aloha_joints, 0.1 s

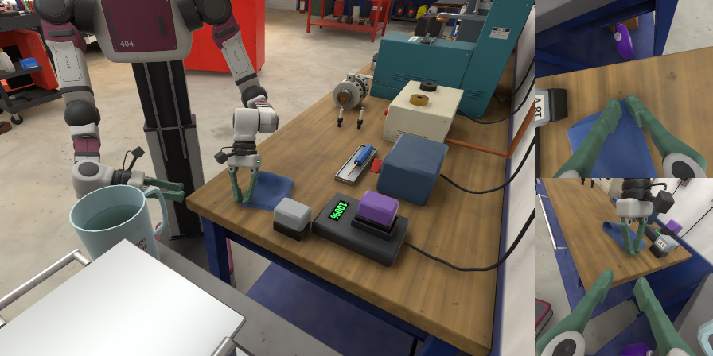R joints 28 -1 42 -107 75 -120, 457 54 935, 1 93 -37, 97 8 21, 34. L joints 9 21 94 -152 74 -34, 474 224 900, 47 -13 -88, -57 -80 -19, 9. Torso joints 875. Camera 1132 156 1453, -79 16 -59, 20 98 0
[0.165, 0.373, 1.632, -2.661, 1.291, -0.600, 0.09, 0.491, -0.026, 0.741, -1.868, 1.304, -2.090, 0.34, 0.875]

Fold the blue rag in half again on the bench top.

[0.164, 0.371, 1.623, -2.663, 1.285, -0.604, 0.06, 0.493, -0.026, 0.739, -1.868, 1.304, -2.090, 0.34, 0.875]
